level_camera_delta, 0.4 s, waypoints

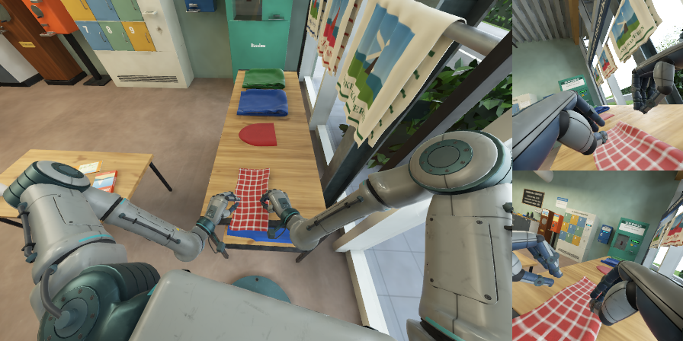R 28 603 308, -45 83 34, -10 -42 90, 0, tips 15 42 121, 21 55 121, 4 54 123, -13 58 121, -29 60 108. L -76 605 309, 53 66 54, -12 68 -72, 6, tips 15 -37 123, 21 -58 122, 4 -58 124, -13 -57 120, -29 -60 108. Camera 1482, 0 79 61, 100 0 0

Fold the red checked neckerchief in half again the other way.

R495555423538496505551t500472501i500525502m500526500r500524499l501523498 L496553424503504500547t500523499i500477501m500477499r500476499l501476499
